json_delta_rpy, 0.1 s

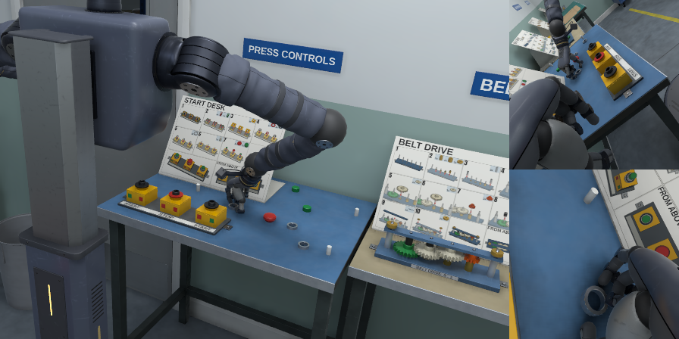R 441 -178 -3, 0 0 -100, 71 71 0, 29, tips 16 16 107, 16 78 107, 6 43 74, -10 40 66, -21 39 59. L 398 359 171, -5 -26 -97, 16 95 -26, 19, tips 15 -23 125, 15 -70 125, 6 -43 74, -10 -41 66, -22 -39 59. Camera -843 -676 700, 88 30 -38, 36 -93 8

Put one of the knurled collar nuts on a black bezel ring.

{"right": {"grip": 0.25, "thumb": {"thumb_x": 1.3, "thumb_y": 5.2, "thumb_z": 0.1}, "index": {"index_x": 1.0, "index_y": -5.0, "index_z": 1.0}}}
